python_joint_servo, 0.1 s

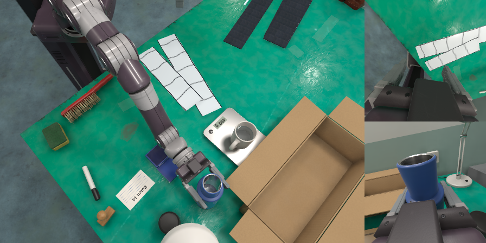R joints 52 74 11 57 -2 -47 0, 516 -761 185, 64 -77 -10, -77 -64 2, 77. L joints -34 30 -1 99 0 51 34, 412 -48 271, 0 0 -100, 0 -100 0, 94. Torso joints 715. Camera 421 -848 908, 0 40 -92, 100 0 0
right.servo_j([0.905, 1.285, 0.198, 0.999, -0.037, -0.816, 0.007])
right.gripper.move(0.077)
left.servo_j([-0.589, 0.525, -0.017, 1.736, 0.001, 0.896, 0.589])
left.gripper.move(0.094)
torso.move(0.715)

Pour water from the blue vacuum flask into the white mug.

right.servo_j([0.896, 1.339, 0.173, 0.941, -0.024, -0.787, -0.003])
right.gripper.move(0.067)
left.servo_j([-0.589, 0.524, -0.016, 1.738, 0.001, 0.895, 0.589])
